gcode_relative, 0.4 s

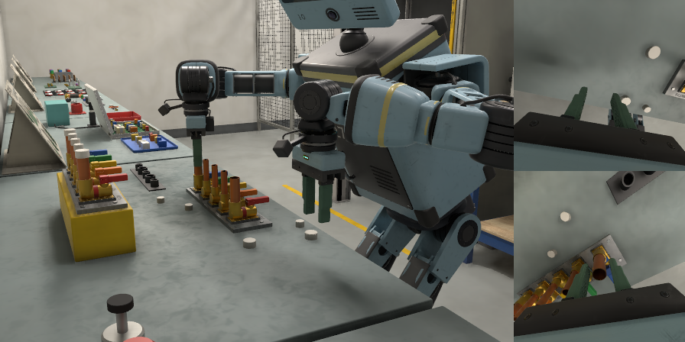R 483 -168 96, 0 0 -100, -33 -94 0, 36. L 406 316 90, 0 0 -100, 2 -100 0, 44. Base. Camera 877 1118 408, -39 -89 -25, -91 40 -1

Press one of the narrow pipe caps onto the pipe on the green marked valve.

T1 G91 G1 X0.0 Y0.0 Z9.0 A0.1 B0.5 C0.0 S35.9
